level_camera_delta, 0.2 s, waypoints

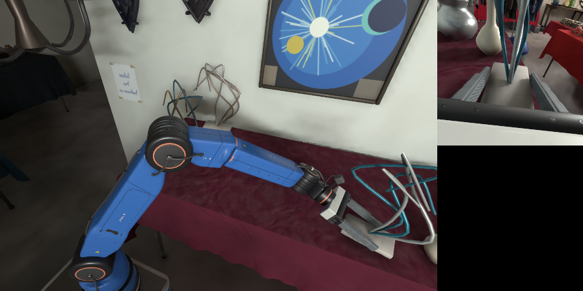R 507 635 398, 74 34 -59, -62 -1 -78, 90. Camera 684, 0 58 81, 100 -1 0

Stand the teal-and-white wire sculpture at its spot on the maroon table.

R496494504500499499490
